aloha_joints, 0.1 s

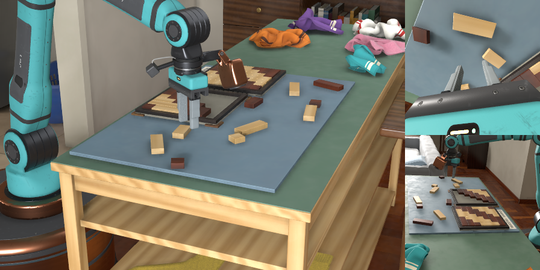R joints 31 9 96 0 75 -71, 648 -349 70, 0 1 -100, -65 76 1, 45. Camera 938 -1744 612, -17 91 -38, 98 18 -1
[0.538, 0.163, 1.678, 0.006, 1.304, -1.244, 0.41]

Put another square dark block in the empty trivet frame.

[0.618, 0.222, 1.603, 0.004, 1.312, -1.106, 0.41]
